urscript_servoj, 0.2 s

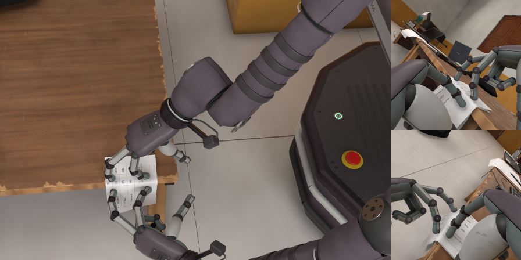R joints -46 87 -32 81 3 -6 27, 667 82 309, 0 0 -100, 97 24 0, 106, tips 16 -36 132, 21 51 140, 3 119 141, -8 24 71, -22 27 64. L joints 44 109 27 45 -124 -65 97, 664 118 275, 0 -100 -9, -97 2 -25, 109, tips 16 37 131, 21 -53 141, 4 -121 141, -8 -24 71, -21 -27 64. Torso joints 152. Camera 730 756 1400, -13 -57 -81, -99 13 6
servoj([-0.8110, 1.5164, -0.5645, 1.4057, 0.0538, -0.1018, 0.4629]) # right
rq_move(17) # right
set_thumb([0.016, -0.036, 0.132]) # right
set_index([0.021, 0.051, 0.140]) # right
set_middle([0.003, 0.119, 0.141]) # right
set_ring([-0.008, 0.024, 0.071]) # right
set_little([-0.022, 0.027, 0.064]) # right
servoj([0.7700, 1.9092, 0.4778, 0.7819, -2.1600, -1.1379, 1.6889]) # left
rq_move(12) # left
set_thumb([0.016, 0.037, 0.131]) # left
set_index([0.021, -0.053, 0.141]) # left
set_middle([0.004, -0.121, 0.141]) # left
set_ring([-0.008, -0.024, 0.071]) # left
set_little([-0.021, -0.027, 0.064]) # left
set_torso([0.152])

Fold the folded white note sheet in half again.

servoj([-0.7989, 1.5195, -0.5498, 1.3947, 0.0424, -0.0847, 0.4602]) # right
rq_move(14) # right
set_thumb([0.016, -0.038, 0.131]) # right
set_index([0.021, 0.053, 0.141]) # right
set_middle([0.004, 0.121, 0.141]) # right
servoj([0.7673, 1.9160, 0.4868, 0.7881, -2.1619, -1.1248, 1.6798]) # left
rq_move(11) # left
set_thumb([0.016, 0.037, 0.132]) # left
set_ring([-0.008, -0.023, 0.072]) # left
